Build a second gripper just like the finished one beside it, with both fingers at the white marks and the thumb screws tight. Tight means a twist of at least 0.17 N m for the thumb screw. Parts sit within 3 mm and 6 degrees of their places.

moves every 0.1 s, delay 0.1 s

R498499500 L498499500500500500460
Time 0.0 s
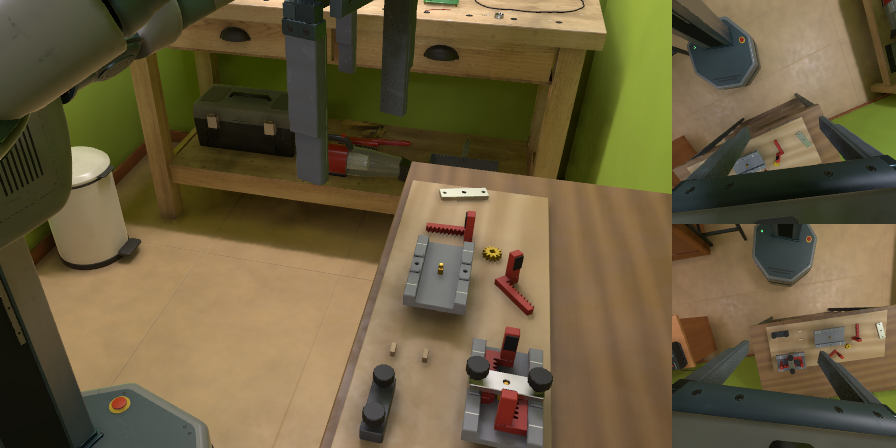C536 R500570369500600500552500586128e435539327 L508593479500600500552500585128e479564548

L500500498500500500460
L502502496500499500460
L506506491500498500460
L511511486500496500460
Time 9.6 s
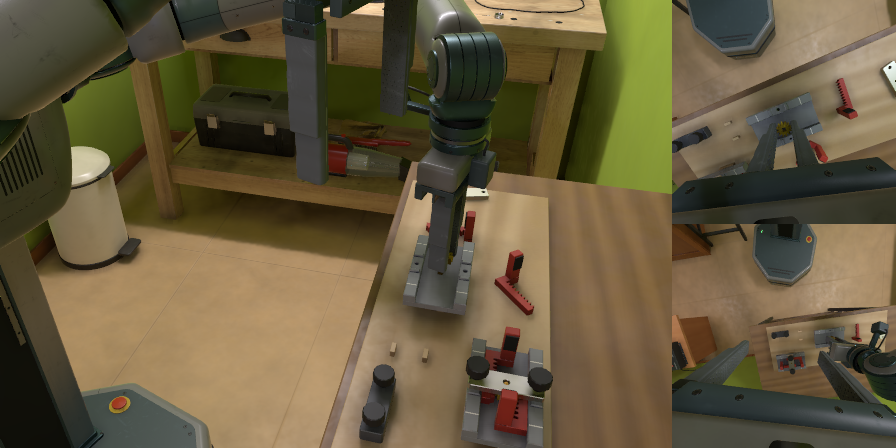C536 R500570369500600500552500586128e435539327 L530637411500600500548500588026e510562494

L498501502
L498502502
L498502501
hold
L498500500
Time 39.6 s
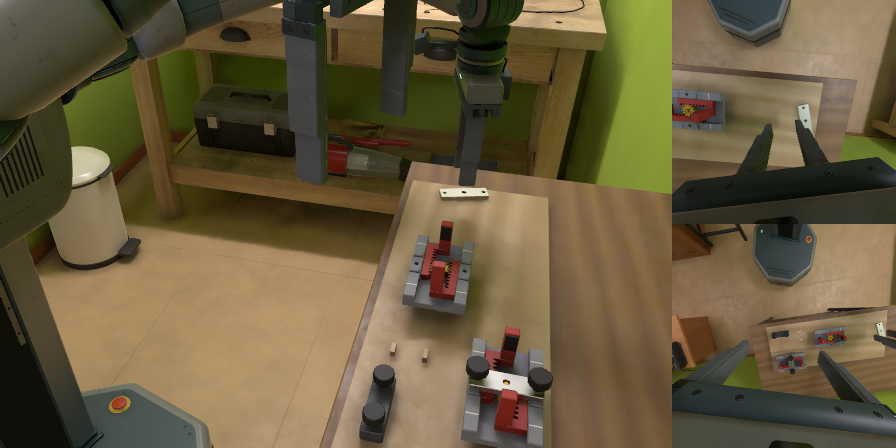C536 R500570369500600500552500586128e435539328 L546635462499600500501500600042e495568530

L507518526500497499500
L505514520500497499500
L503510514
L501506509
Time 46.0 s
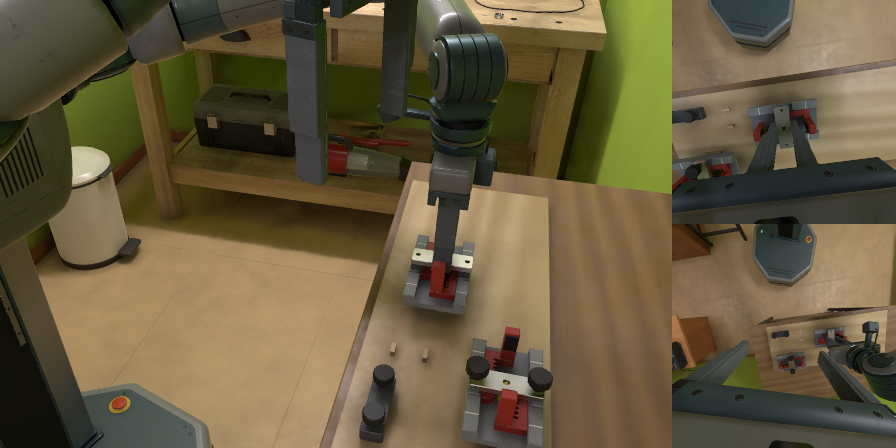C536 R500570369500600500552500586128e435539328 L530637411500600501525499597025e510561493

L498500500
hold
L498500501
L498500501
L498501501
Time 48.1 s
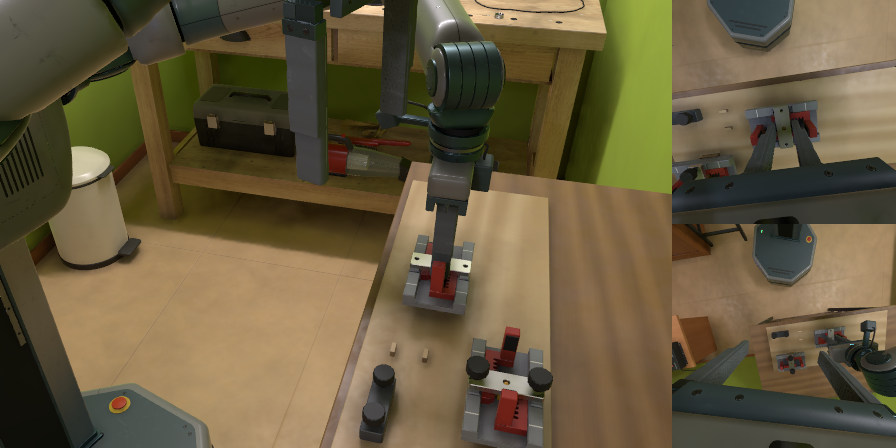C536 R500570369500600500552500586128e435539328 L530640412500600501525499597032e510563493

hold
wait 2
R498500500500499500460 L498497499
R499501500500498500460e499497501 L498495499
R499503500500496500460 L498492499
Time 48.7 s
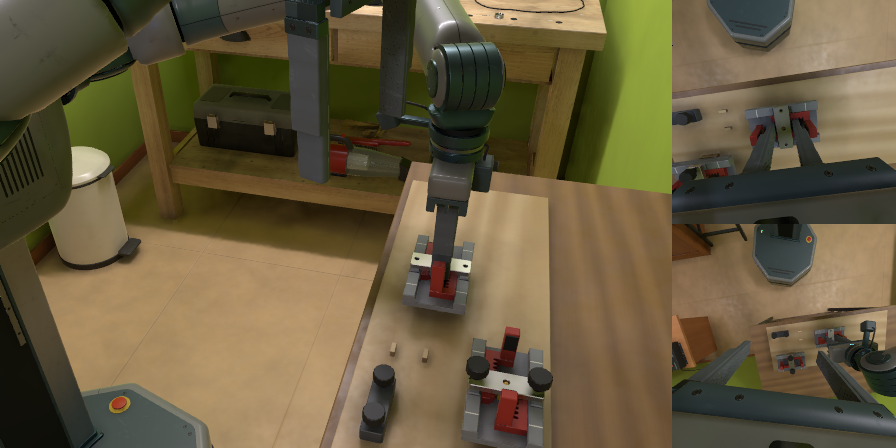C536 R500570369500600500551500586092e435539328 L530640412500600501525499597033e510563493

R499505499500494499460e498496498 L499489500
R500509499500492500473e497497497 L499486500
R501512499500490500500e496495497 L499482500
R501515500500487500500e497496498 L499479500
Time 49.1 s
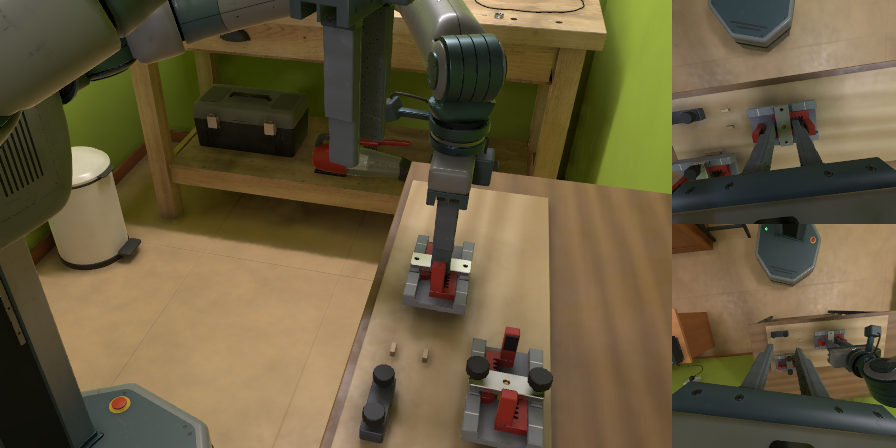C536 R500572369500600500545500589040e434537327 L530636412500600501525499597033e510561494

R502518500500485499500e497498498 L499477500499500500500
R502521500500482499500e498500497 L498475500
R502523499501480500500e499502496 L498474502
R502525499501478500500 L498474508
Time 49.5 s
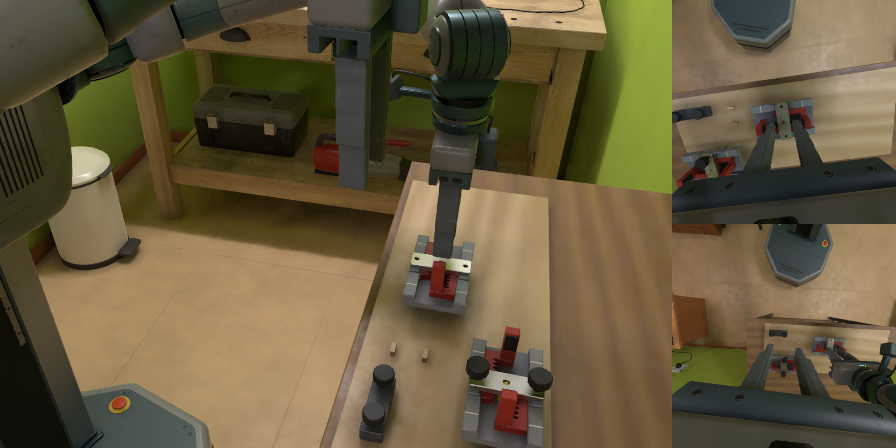C536 R502579370500600500528500596040e432536325 L530629412500600500525500597033e509558494

R502527498500478500500 L498475516
R503528499500477500500 L499477524
R503528499500477500500 L500480530
R504527499500477500500 L500483532
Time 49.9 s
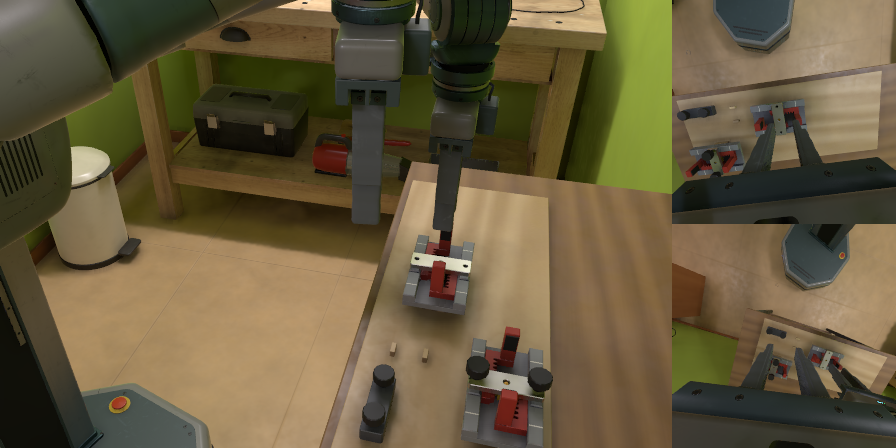C536 R503588369500600500502500600040e434542323 L530621417500600500525500597033e506555501

R503528499500477499500 L499486530
R503527499500477499500e505518496 L498489529e491499522
R502527499500477500500 L498490528
R502527498500477500500 L498491529
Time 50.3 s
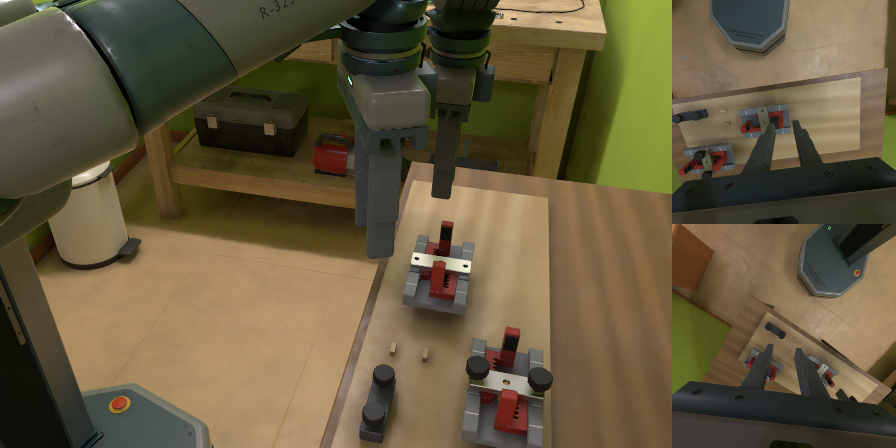C536 R505598369500600500475500597040e435548321 L530617428500600500525500597033e503555510

R501528499500477500500 L499492529
R501528500500477499500 L499492529
R501528500500477499500 L499491528
R502527500500477500500 L498492530
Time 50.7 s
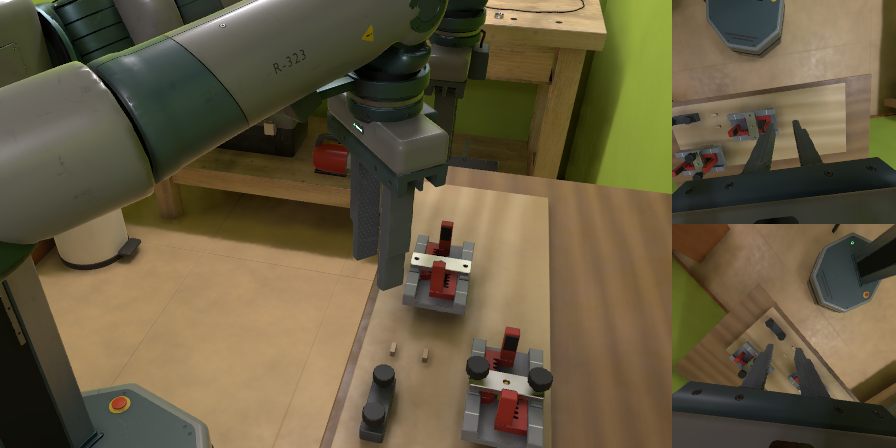C536 R506607369500600500450500587040e437554319 L530614438500600500525500597033e500556518

R502527500500477500500 L499492531
R502526500500477500500 L500494532
R502527499500477500500e504517500 L500494532
R502526499500478500500 L500495532
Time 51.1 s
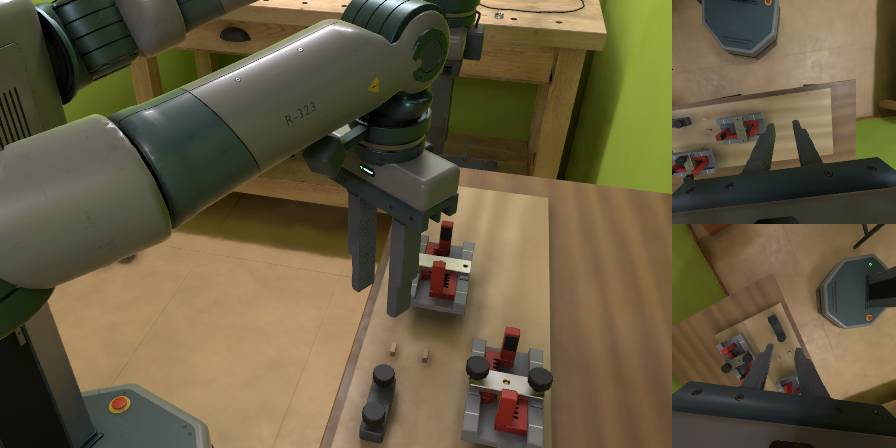C536 R507617369500600500428500570040e438561319 L531612448500600499525501597033e496559526

R501525499500478500500 L499495532
R501523500500479499500 L499496531
R500522500500481499500 L498496529
R500519500500483500500 L498496526
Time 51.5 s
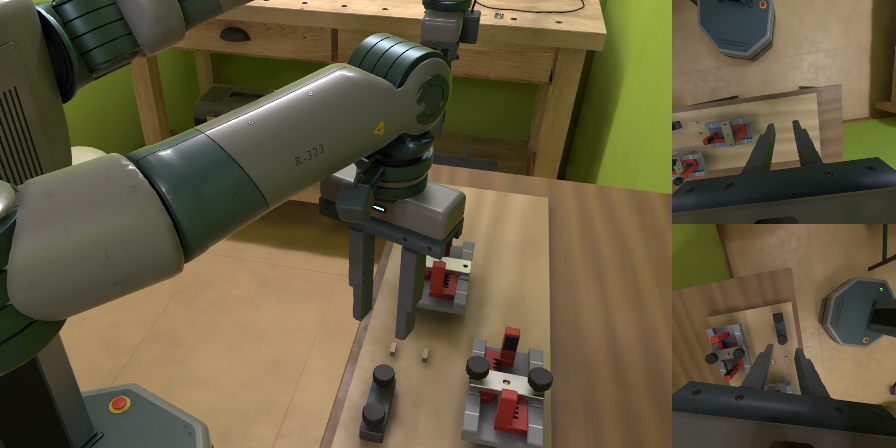C536 R508625369500600500413500549040e439566318 L531611459500600500525501597033e491562534

R500517499500485500500 L498497522
R500514500500487500500 L498498520
R500512499500488499500 L498499517
R500510499500490499500 L498499514
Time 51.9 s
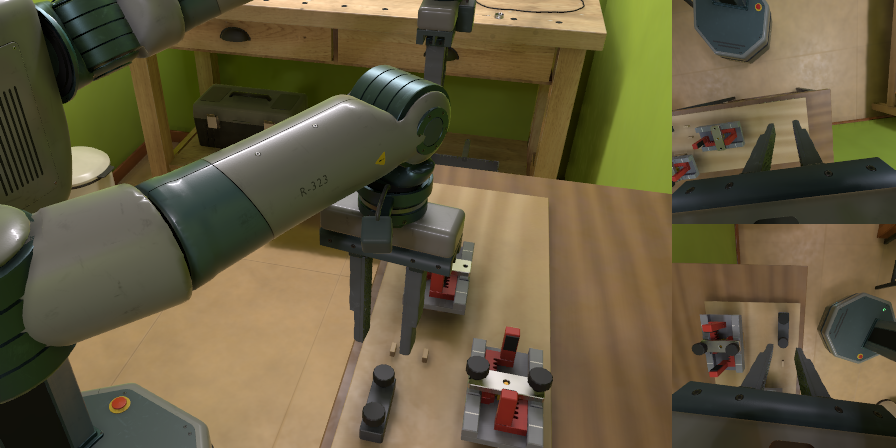C536 R508631369500600500406500534040e439570318 L531611467500600500525500597033e488564538

R499508499500493500500 L498499512
R499506499500495500500 L499499509
L499499506
R499501499500498500500
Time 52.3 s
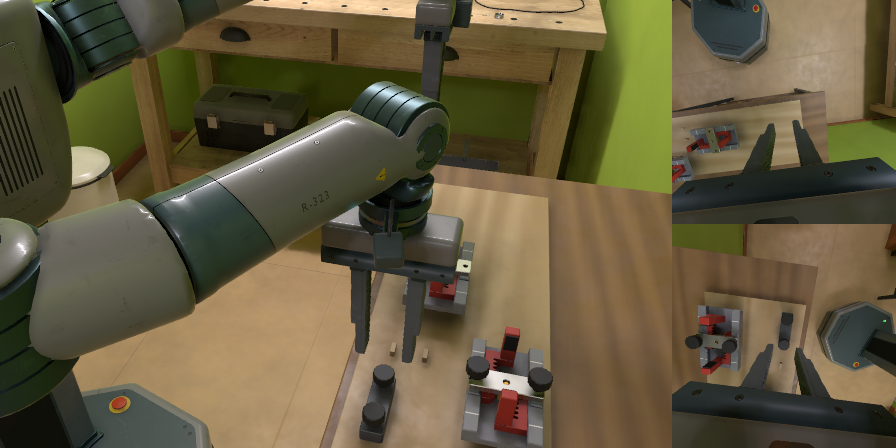C536 R508634369500600500403500525040e439572318 L531611471500600500525500597033e486565540

hold
hold
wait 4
R497498500
hold
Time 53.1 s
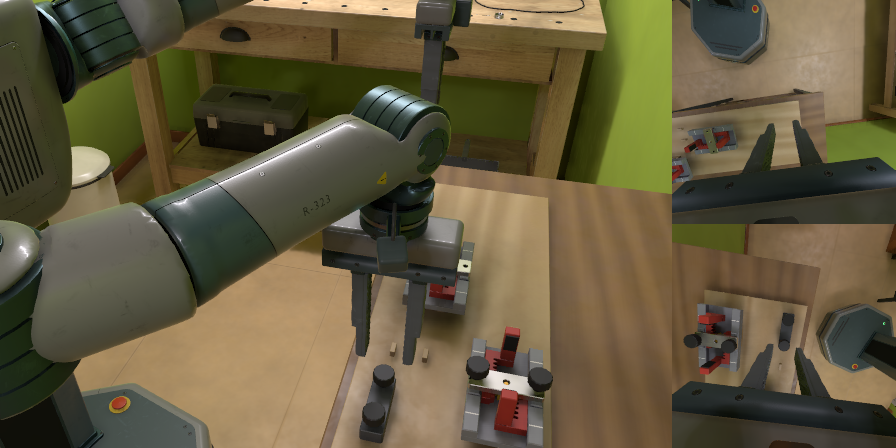C536 R508635369500600500403500524040e439572318 L531611471500600500525500597033e486565540

hold
hold
hold
R498501499
R498504499
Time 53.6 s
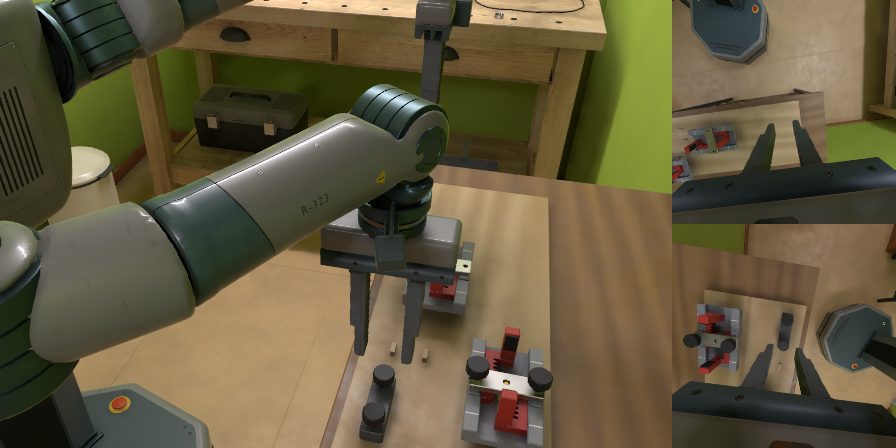C536 R508635369500600500403500524040e439572318 L531611471500600500525500597033e486565540

R498509499
R498512500
R498515500e501507500
R498516500
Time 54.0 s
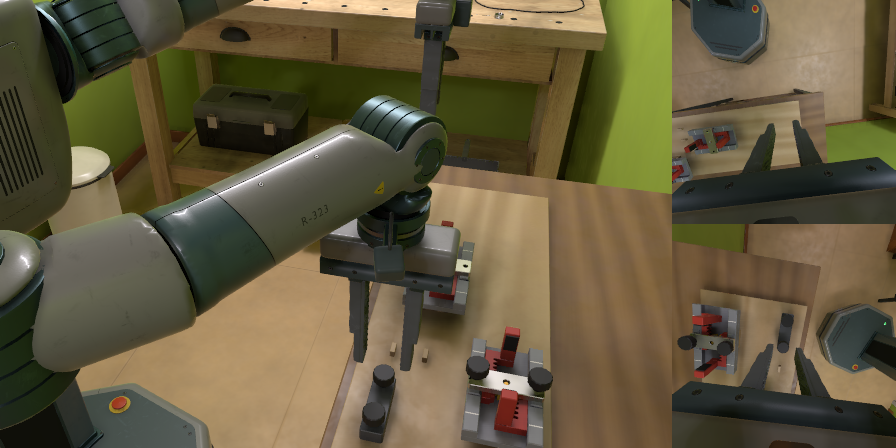C536 R508638369500600500403500524040e439574317 L531611471500600500525500597033e486565540

R498516499
R498516499
R499513499
R499508499500501499500
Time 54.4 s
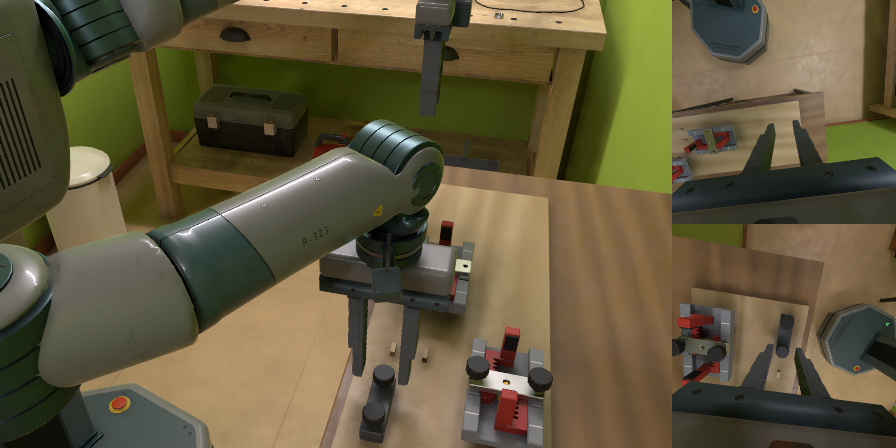C536 R508644368500600500403500524040e439576317 L531611471500600500525500597033e486563541

R499504500
L498498500
hold
hold
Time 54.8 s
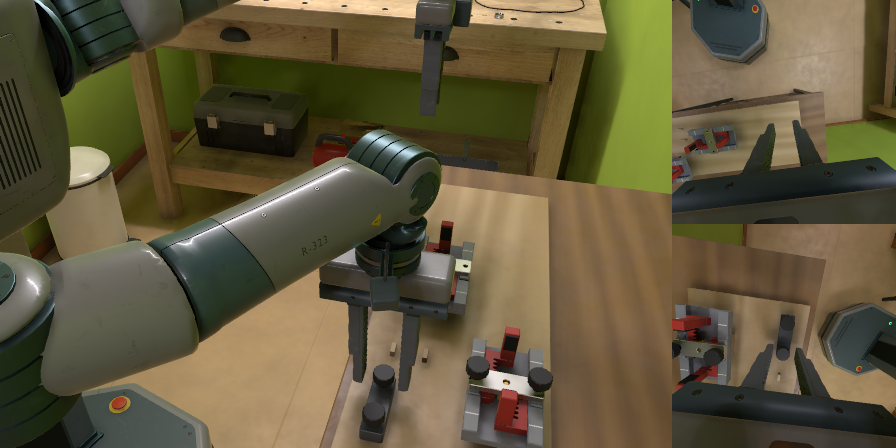C536 R508645368500600500403500525040e439577317 L531611471500600500525500597033e486563541

hold
R499499499500500500497
hold
R498499500500500500497
R498499500
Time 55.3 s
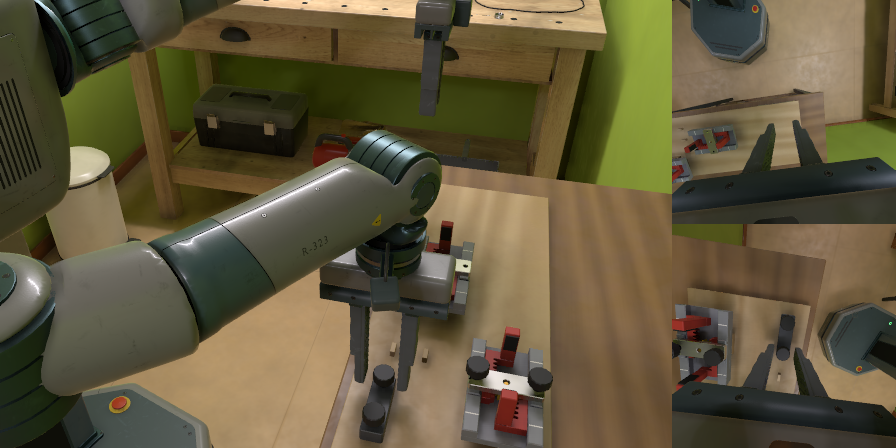C536 R508645368500600500403500525034e439577317 L531611471500600500525500597033e486563541

R498499500500500500497
hold
R499499500501500500497
hold
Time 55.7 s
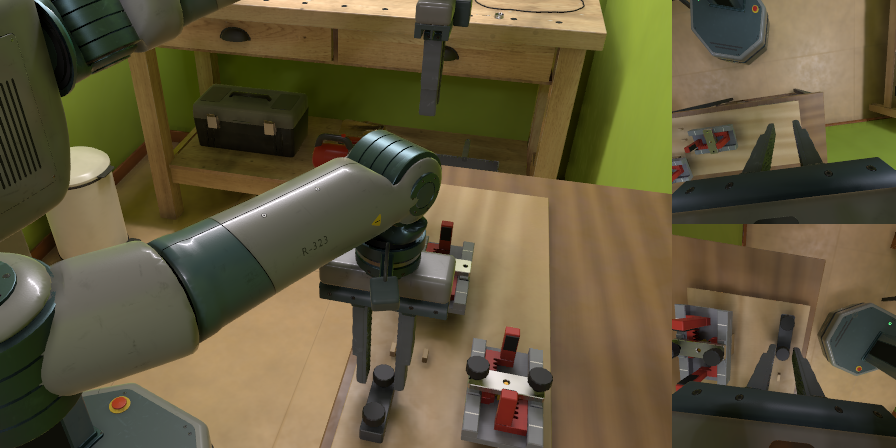C536 R508645368500600500403500525028e439577317 L531611471500600500525500597033e486563541

R499499500500500500497
hold
R498499499500500500497
hold
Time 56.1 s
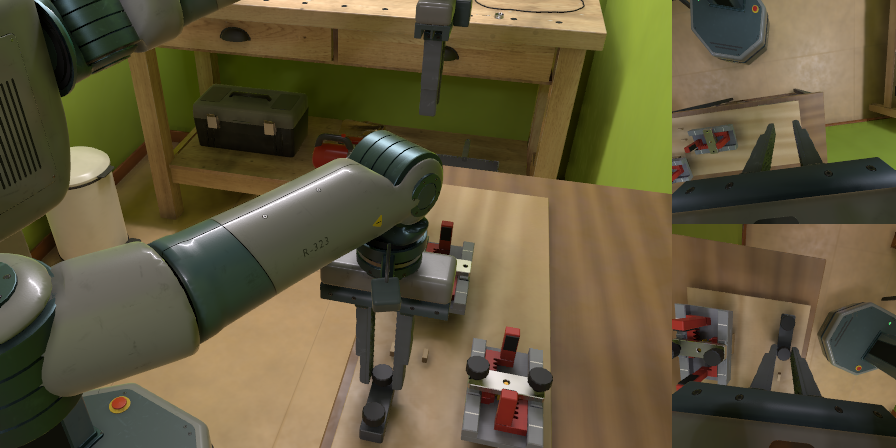C536 R508645368500600500403500525025e439577317 L531611471500600500525500597033e486563541

R498499499500500500497
hold
hold
R498497500
R499495500
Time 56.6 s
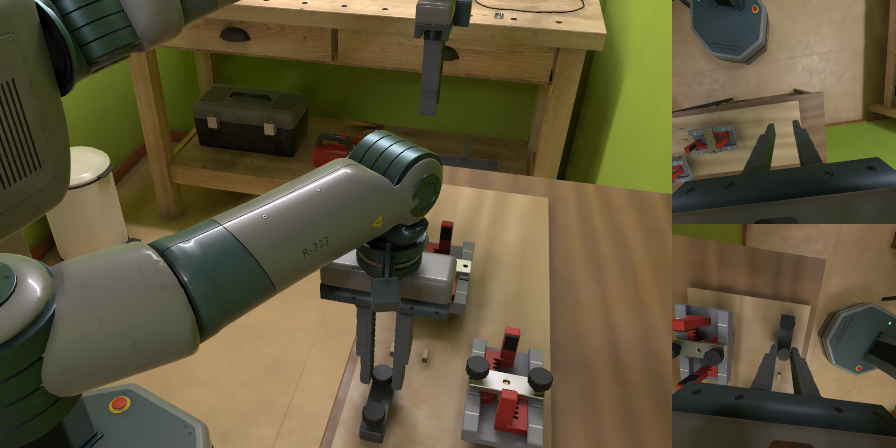C536 R508645368500600500403500525024e439577317 L531611471500600500525500597033e486563541

R499492499
R499488499
R499486499
R499485500
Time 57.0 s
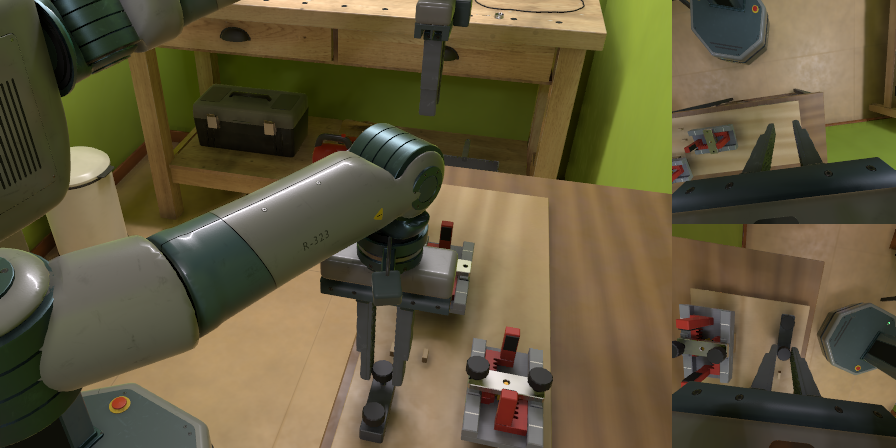C536 R508642368500600500403500525024e439576317 L531611471500600500525500597033e486563541

R498485500
R498485500
R498486500
R499487499
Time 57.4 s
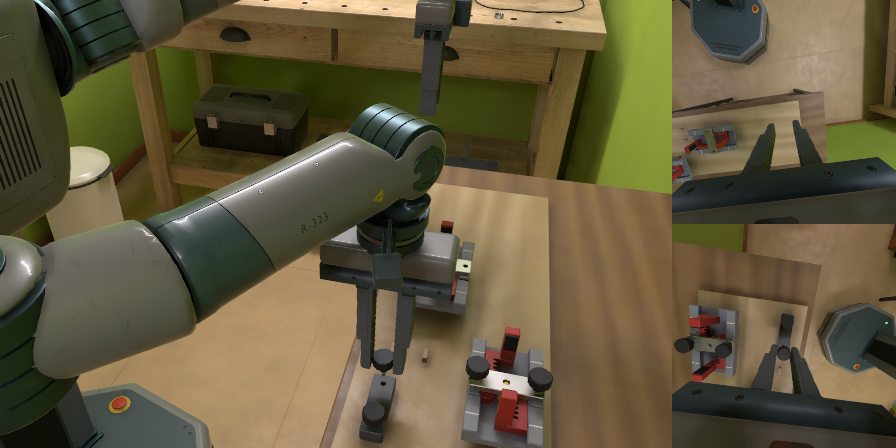C536 R508638368500600500403500525024e439573317 L531611471500600500525500597033e486563541

R499490499
R499493500
hold
R499497500
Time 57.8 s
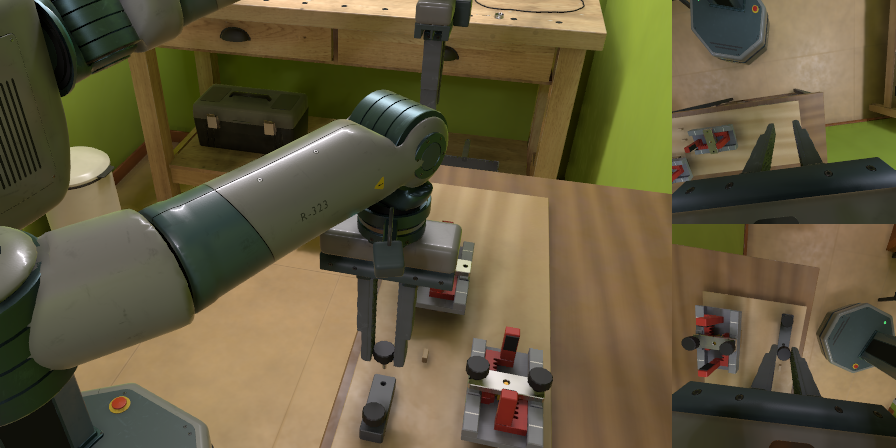C536 R508635368500600500403500525024e439572317 L531611471500600500525500597033e486563541

hold
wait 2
R498498500500499500500
R499497500500498500500
R500495501500496500500
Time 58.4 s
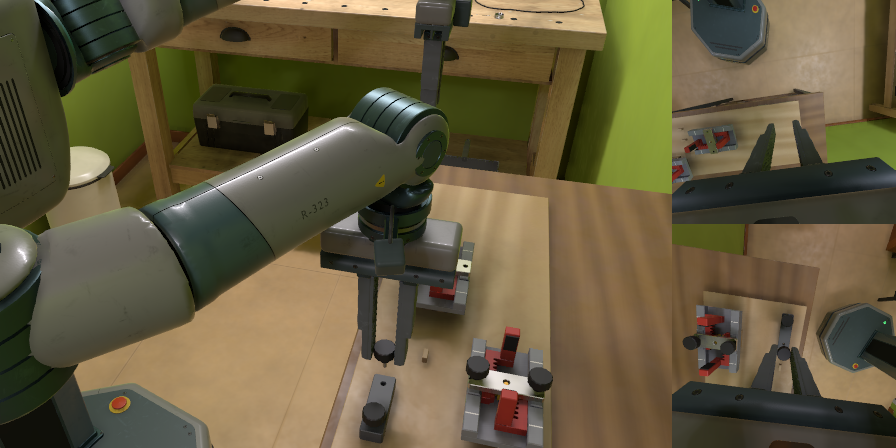C536 R508635368500600500403500525024e439572317 L531611471500600500525500597033e486563541

R501494502500494499500
R501492503500492499500
R502490504500490500500
R503488505500487500500
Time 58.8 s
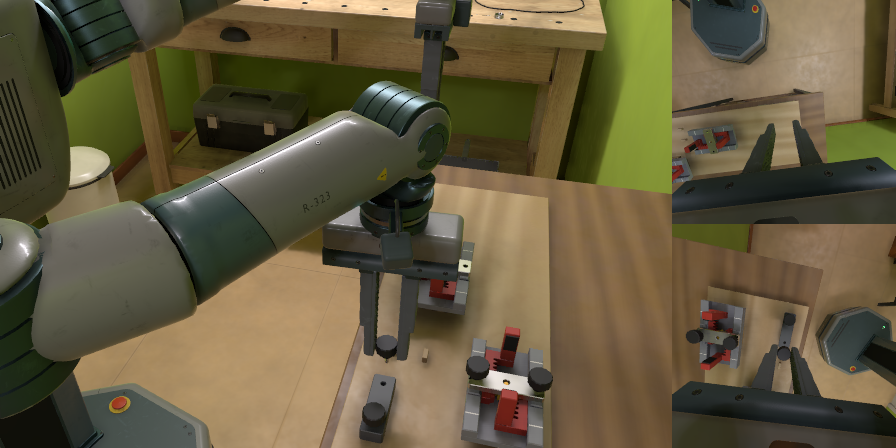C536 R509633369500600500402500518024e440571319 L531611471500600500525500597033e486563541

R504487507500485500500
R505486508500482500500
R505485510500480500500e506491515
R506486511500478500500
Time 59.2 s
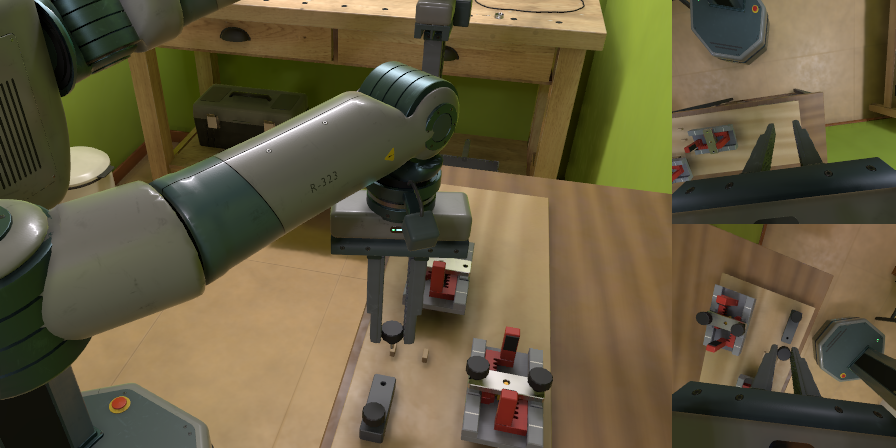C536 R511629371500600500400500499024e441569322 L531611471500600500525500597033e486563541

R507487512500476499500
R509489513500475499500
R510491514500475499500
R511492515500475500500
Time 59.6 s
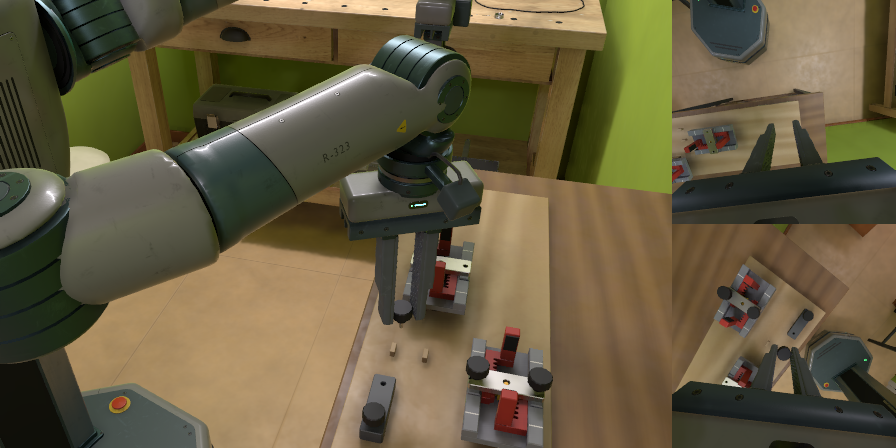C536 R514625375500600500404500472024e444566328 L531611471500600500525500597033e486563541

R511492515500475500500
R511493516500475500500
R511494516500475499500
R511495517500475499500
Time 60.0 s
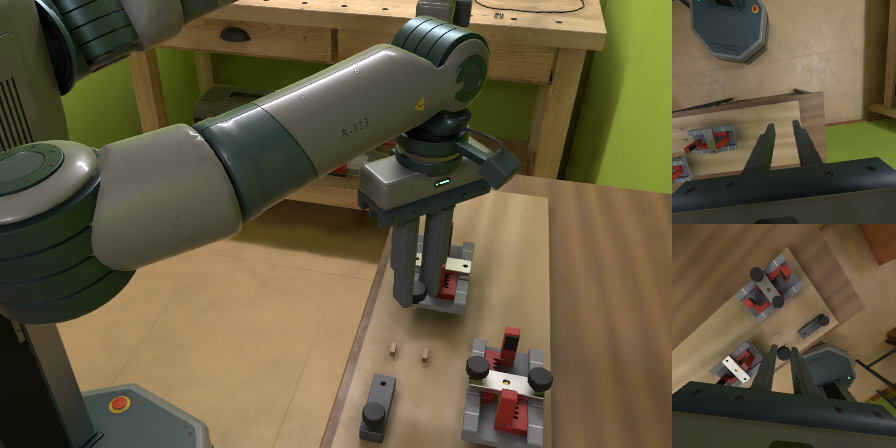C536 R518623381500600500416500445024e447566336 L531611471500600500525500597033e486563541

R512495518500475499500
R513495518500475499500
R513495519500475499500
R513496519500475499500
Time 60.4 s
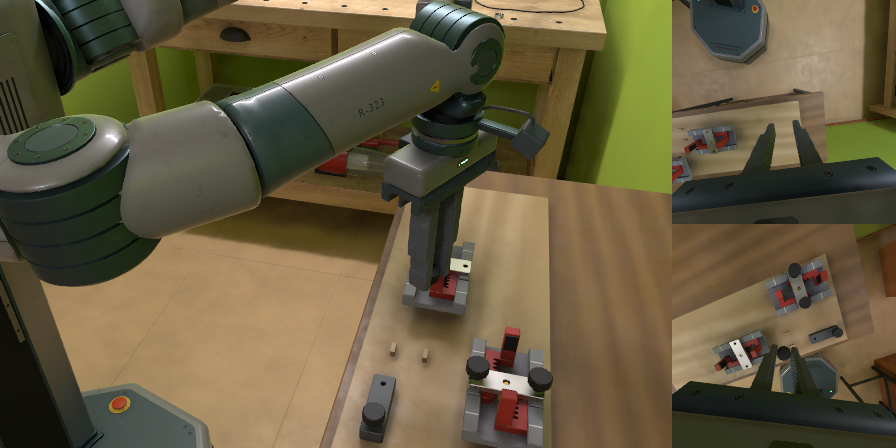C536 R522622387500600500436500423024e449565346 L531611471500600500525500597033e486563541

R512496519500474499500
R512498518499475499500
R510498515499478499500e503494539
R506499510500485499500
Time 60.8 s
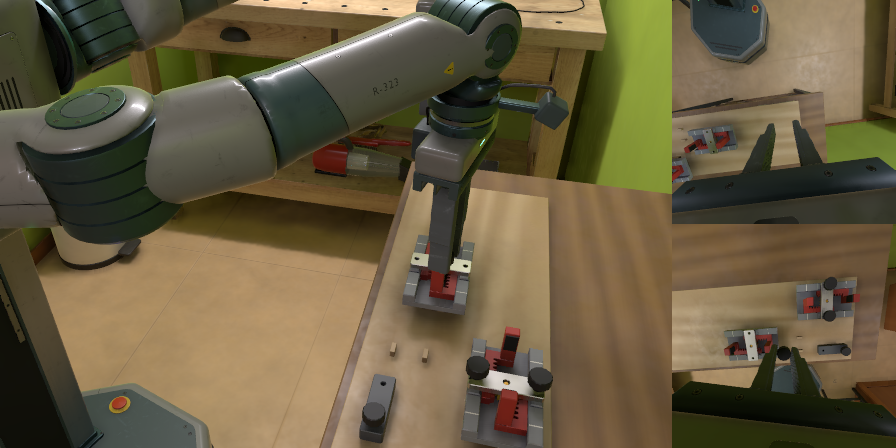C536 R527621393500600500461500408024e451564358 L531611471500600500525500597033e486563541

hold
hold
hold
hold
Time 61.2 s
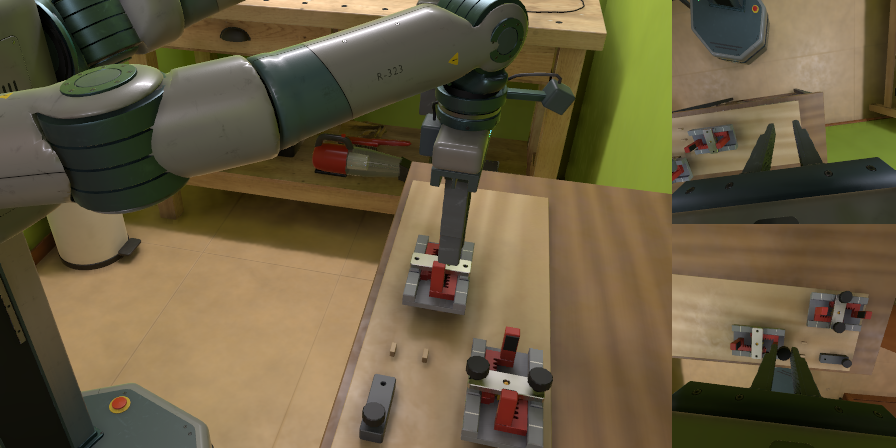C536 R529621395501600500470500405024e451563360 L531611471500600500525500597033e486564541

hold
hold
hold
hold
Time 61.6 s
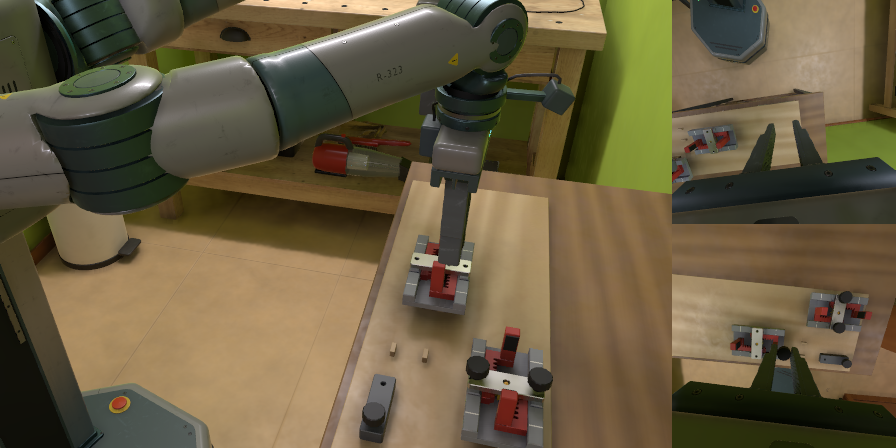C536 R529621395501600500470500405024e451563360 L531611471500600500525500597033e486564541

R497499500
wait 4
R497499498
R496499498 B501502500
R495499497 B501503500
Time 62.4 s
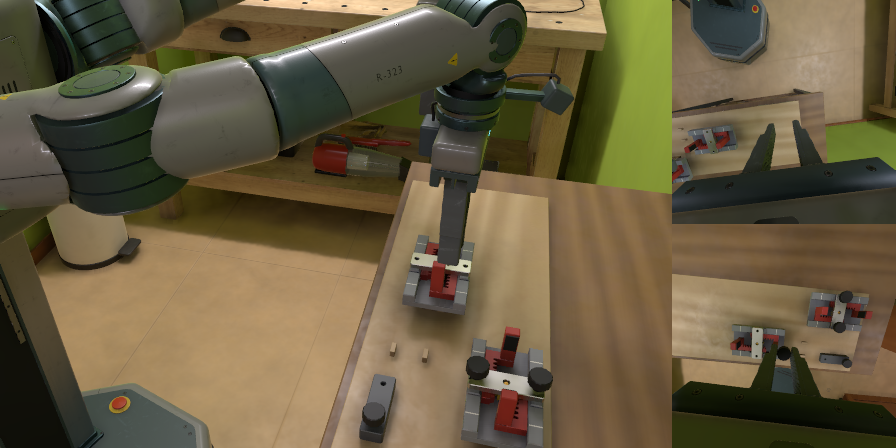C536 R528621395501600500470500405024e451563359 L531611471500600500525500597033e487564541

R494499497 B501504500
R493499496 B502505500
R491499495 B503506500
R491499493 B503507500
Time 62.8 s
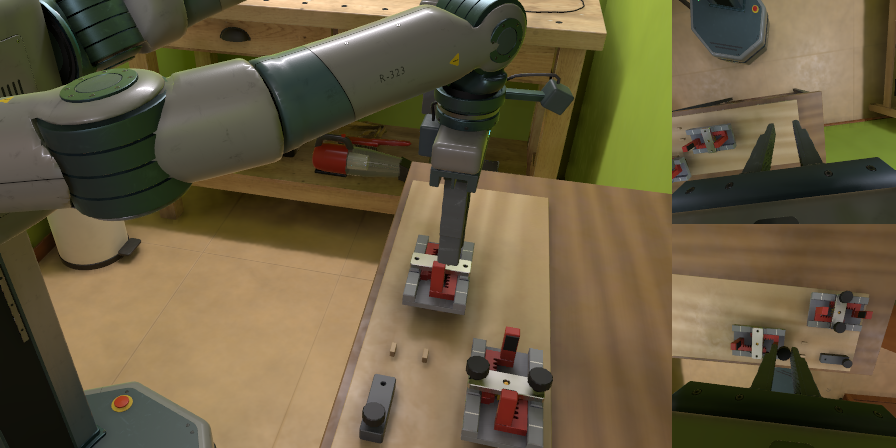C536 R529621395501600500470500405024e452563357 L532611473500600500525500597033e488564542

R490499493500500501500 B503508500
R488499492 B503510500
R487499492 B503510500
R486499491 B504511500
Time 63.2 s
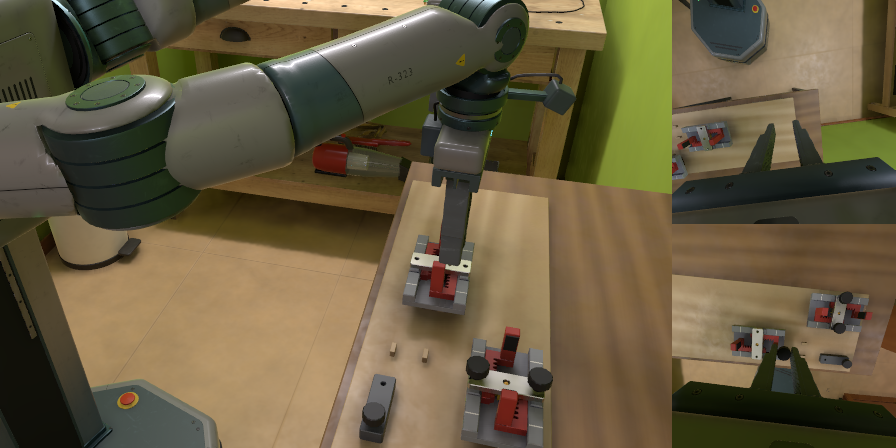C536 R529621395500600500470500405024e455563354 L535611475500600500525500597033e492564545

R485499489e496498479 B504512500
R485499488 B505513500
R484499488 B505513500
R483499488 B505514500
